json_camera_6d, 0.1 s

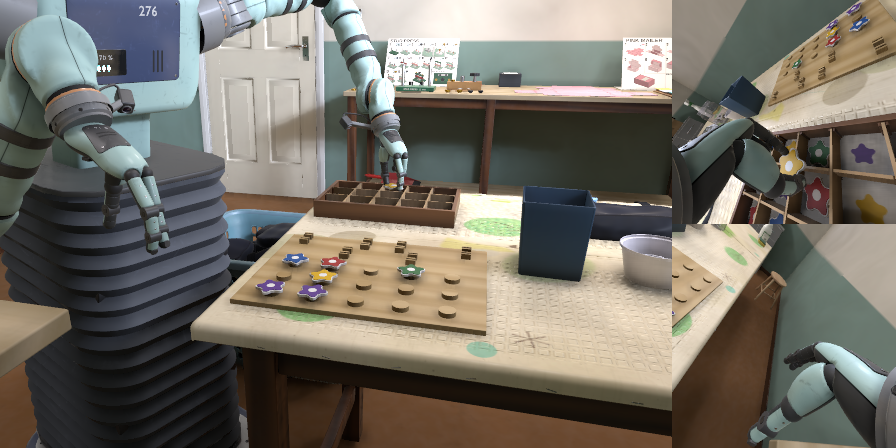R -218 6 579, 0 95 32, 77 21 -61, 81, tips 13 -10 103, 18 89 104, 3 89 105. L 123 -87 1164, 1 95 32, -47 -28 83, 21, tips 14 -16 104, 12 -61 105, 6 -38 53. Base. Camera 364, 0 -95 -32
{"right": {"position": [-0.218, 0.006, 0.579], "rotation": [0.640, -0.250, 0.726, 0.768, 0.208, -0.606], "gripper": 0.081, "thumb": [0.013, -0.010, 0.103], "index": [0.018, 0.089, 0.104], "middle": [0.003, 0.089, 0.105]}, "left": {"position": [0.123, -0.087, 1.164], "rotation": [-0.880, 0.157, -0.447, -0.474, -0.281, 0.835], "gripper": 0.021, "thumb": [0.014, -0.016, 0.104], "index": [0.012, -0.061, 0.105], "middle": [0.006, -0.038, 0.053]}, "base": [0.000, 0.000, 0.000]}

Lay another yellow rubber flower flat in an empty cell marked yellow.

{"right": {"position": [-0.218, 0.006, 0.578], "rotation": [0.641, -0.250, 0.726, 0.768, 0.207, -0.606], "gripper": 0.081, "thumb": [0.013, -0.010, 0.103], "index": [0.018, 0.089, 0.104], "middle": [0.003, 0.089, 0.105]}, "left": {"position": [0.129, -0.095, 1.185], "rotation": [-0.868, 0.167, -0.468, -0.497, -0.273, 0.823], "gripper": 0.006, "thumb": [0.014, -0.024, 0.103], "index": [0.014, -0.053, 0.104], "middle": [0.006, -0.038, 0.053]}, "base": [0.000, 0.000, 0.000]}
